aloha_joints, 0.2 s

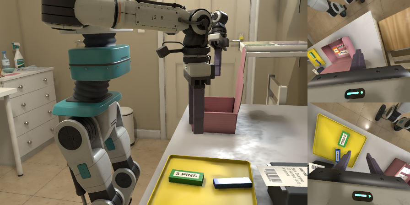R joints 81 65 -90 100 85 -83 20, 453 -358 116, 0 1 -100, -25 97 1, 63. L joints 73 51 -71 89 96 -84 20, 503 219 160, -1 -35 -94, 28 90 -33, 0. Torso joints 391. Base. Camera 508 -1043 361, -23 94 -26, 97 23 -4
[1.271, 0.888, -1.243, 1.562, 1.671, -1.457, 0.345, 0.00, 1.418, 1.135, -1.569, 1.740, 1.487, -1.442, 0.357, 0.49, 0.391, 0.000, 0.000, 0.000]

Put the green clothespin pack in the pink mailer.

[1.272, 0.888, -1.243, 1.563, 1.670, -1.458, 0.346, 0.00, 1.389, 1.240, -1.549, 1.683, 1.498, -1.427, 0.391, 0.49, 0.391, 0.000, 0.000, 0.000]
